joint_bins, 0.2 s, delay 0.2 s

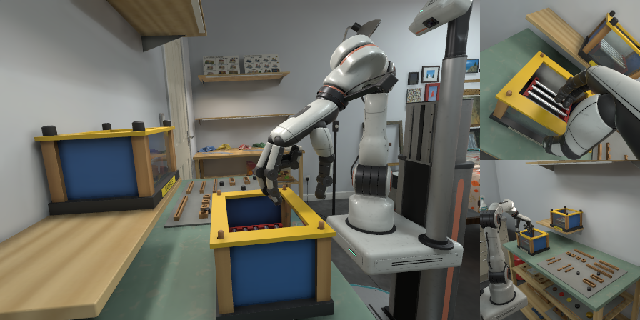R joints -51 -7 104 -51 72 40, 448 344 181, 0 1 -100, 100 2 0, 74, tips 21 19 177, 34 114 179, 9 114 178, -14 57 94, -30 55 84. Torso joints 356. Base. Camera 599 813 342, -7 -98 -18, -100 8 -5

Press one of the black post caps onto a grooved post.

146 124 128 139 121 110 233 128 121 128 128 136 127 128 137 127 128 128 128 128 128 128 128 128 128 128
